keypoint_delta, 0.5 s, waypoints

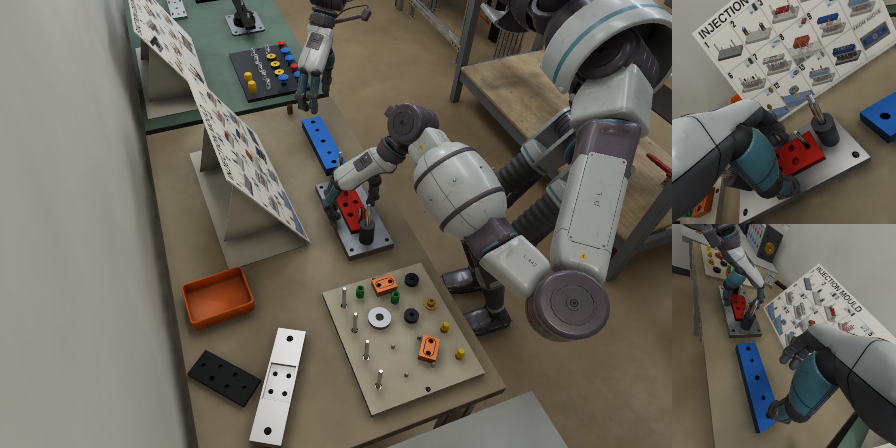R -47 745 1072, -1 100 0, -43 0 -90, 71, tips 21 12 153, 34 103 155, 9 104 155. L 40 839 775, 0 100 2, 94 0 34, 69, tips 21 -13 153, 33 -102 155, 9 -103 155. Base. Camera 885, 0 76 65, 100 0 0

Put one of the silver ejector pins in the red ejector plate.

R500499500500499505498500496t500500500i500500500m500500500 L500486500496500498504500502t500505501i498492501m499516494 B500500500
